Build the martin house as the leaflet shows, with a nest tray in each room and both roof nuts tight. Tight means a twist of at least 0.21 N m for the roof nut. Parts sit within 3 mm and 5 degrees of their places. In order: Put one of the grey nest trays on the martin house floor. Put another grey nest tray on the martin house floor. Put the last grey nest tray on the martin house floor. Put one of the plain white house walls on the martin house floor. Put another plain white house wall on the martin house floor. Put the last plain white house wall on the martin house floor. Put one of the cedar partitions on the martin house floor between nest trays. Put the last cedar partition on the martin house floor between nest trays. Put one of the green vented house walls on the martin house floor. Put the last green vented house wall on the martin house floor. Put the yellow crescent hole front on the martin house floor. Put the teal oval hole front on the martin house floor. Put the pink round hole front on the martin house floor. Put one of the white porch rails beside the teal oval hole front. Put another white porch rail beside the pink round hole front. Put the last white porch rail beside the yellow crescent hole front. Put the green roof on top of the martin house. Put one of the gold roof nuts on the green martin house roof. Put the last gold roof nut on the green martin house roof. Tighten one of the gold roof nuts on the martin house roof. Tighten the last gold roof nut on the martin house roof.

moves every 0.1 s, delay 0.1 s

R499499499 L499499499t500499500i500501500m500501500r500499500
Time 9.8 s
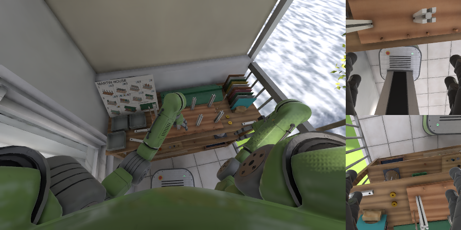C560 R606651304501600501400501492126t518426647i518574647m482574647r482426647e555614254 L504662321500600499600500509126t518574647i518426647m482426647r482574647e463625262

L496497501500498500500t500494500i500506500m500506500r500494500
L490494505500495500500t500488500i500512500m500512500r500488500
L482491510501492499500t500489500i500511500m500511500r500489500
L475487513501489499500t500491500i500511500m500511500r500489500
L471484516500486500500t500494500i500511500m500511500r500489500
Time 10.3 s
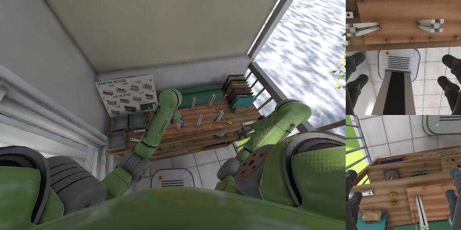C560 R606651304501600501400501492126t518426647i518574647m482574647r482426647e555614254 L497658326501600499598499521105t518560647i518440647m482440647r482560647e461623263

L469482519500484500500t500495500i500511500m500511500r500489500
L468481521501483500500t500495500i500511500m500511500r500489500
L468481521501483500500t500493500i500511500m500511500r500489500
L468481521500483500500t500492500i500511500m500511500r500489500
L468482520500483500500t500492500i500511500m500511500r500488500
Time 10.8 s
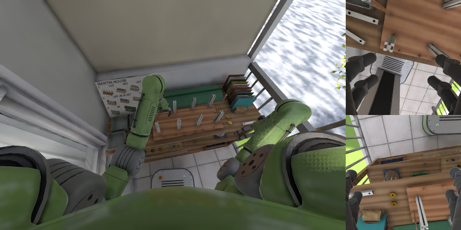C560 R606651304501600501400501492126t518426647i518574647m482574647r482426647e556614254 L483650337502600500588498547080t518552647i518455647m482455647r482545647e459615268

L467483519501482500500t500491500i500512500m500512500r500488500
L466485518501482500500t500491500i500512500m500512500r500488500
L465488516500483500500t500492500i500512500m500512500r500488500
Re500501500 L465492513500483500500t500489500i500513500m500513500r500487500e490486509
L468498509500483500500t500488500i500513500m500513500r500487500
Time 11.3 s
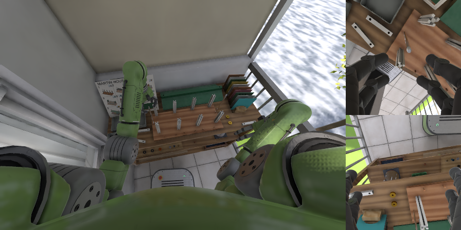C560 R607651304501600501400501492126t518426647i518574647m482574647r482426647e556615254 L462642348503600500565498576045t518536647i518475647m482475647r482525647e453606276

L471504507500484500500t500488500i500506500m500506500r500494500
L474512505499484501500t500487500i500506500m500506500r500494500
L477518503499484501500t500490499i500502499m500502499r500498499
L479526502499484500500t500493498i500513496m500513496r500487496
L480533501499483500500t500497500i500502500m500502500r500499500
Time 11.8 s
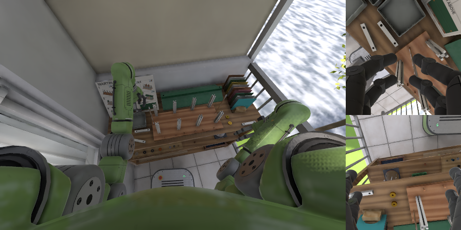C560 R607652304501600501400501492126t518426647i518574647m482574647r482426647e556615254 L450649352503600499542500591019t518519647i518484646m482484646r482516646e450609279

L483540498499483501500t500497499i500503499m500503499r500497499
L486545495499483501500t500490497i500510496m500510496r500490496
L489547495499483501500t500500501i500499500m500499500r500501500
L491547496499484501500t500502502i500494502m500494502r500506502
L491548496499484501500t500504502m500492503r500508503
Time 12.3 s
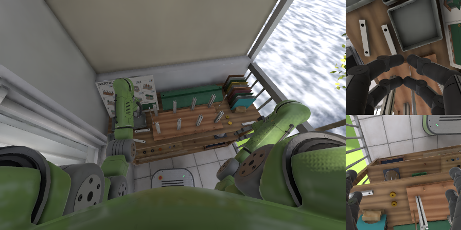C560 R607652304501600501400501492126t518426647i518574647m482574647r482426647e556615254 L442673351503600496510503599006t518514646i518491644m482491644r482509644e447624278

L491548496499484501500
L491544496500485501500
L491538496500487501500
L492529497500491501500
L495521498500494500500
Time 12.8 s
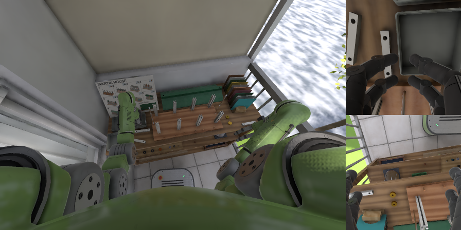C560 R607652304501600501400501492126t518426647i518574647m482574647r482426647e556615254 L436697350503600494483506598015t518516647i518485646m482485647r482515647e446633276

L498512499501496500500
L499504499
hold
hold
hold
hold
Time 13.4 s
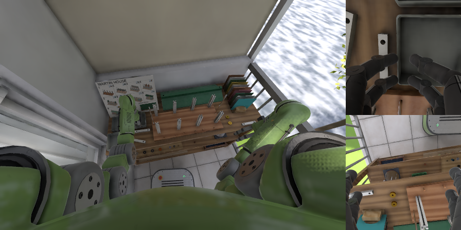C560 R607652304501600501400501492126t518426647i518574647m482574647r482426647e556615254 L435701350503600495479505598015t518516647i518484646m482485647r482515647e445634276

hold
L500499498
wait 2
L500500499
L504502497
L508504495500499500500
L509508494500498501500
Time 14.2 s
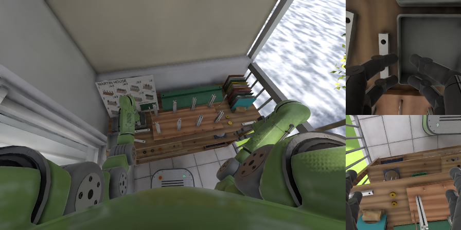C560 R607652304501600501400501492126t518426647i518574647m482574647r482426647e556615254 L436701349503600495479505598015t518516647i518484646m482485647r482515647e446634275

L507511495
L503513497500499500500
L501515499
L499513499
L499509499
